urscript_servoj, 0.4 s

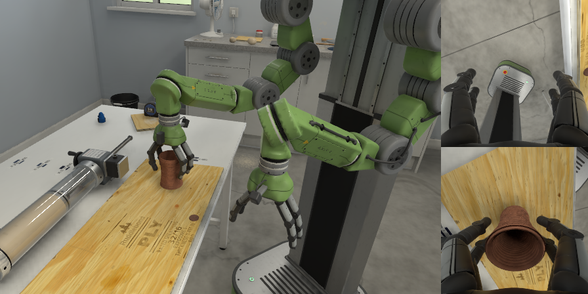R joints 5 -26 64 68 130 135 5, 440 -228 67, 0 0 -100, -50 87 1, 77, tips 18 -47 147, 18 46 147, -18 45 147, -18 -45 147. L joints -12 -31 52 94 114 154 -118, 373 134 89, 0 0 -100, 42 -91 0, 126, tips 18 74 147, 18 -74 147, -18 -74 147, -18 74 147. Torso joints 686. Camera 780 540 567, -50 -74 -45, -84 54 5
servoj([0.0882, -0.4528, 1.1116, 1.1910, 2.2682, 2.3538, 0.0857]) # right
rq_move(99) # right
set_thumb([0.018, -0.047, 0.147]) # right
set_index([0.018, 0.046, 0.147]) # right
set_middle([-0.018, 0.045, 0.147]) # right
set_ring([-0.018, -0.045, 0.147]) # right
servoj([-0.2181, -0.5381, 0.9009, 1.6479, 1.9967, 2.6902, -2.0619]) # left
rq_move(0) # left
set_thumb([0.018, 0.074, 0.147]) # left
set_index([0.018, -0.074, 0.147]) # left
set_middle([-0.018, -0.074, 0.147]) # left
set_ring([-0.018, 0.074, 0.147]) # left
set_torso([0.686])

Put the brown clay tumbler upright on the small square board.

rq_move(127) # right
set_thumb([0.018, -0.040, 0.147]) # right
set_index([0.018, 0.037, 0.147]) # right
set_middle([-0.018, 0.037, 0.147]) # right
set_ring([-0.018, -0.037, 0.147]) # right
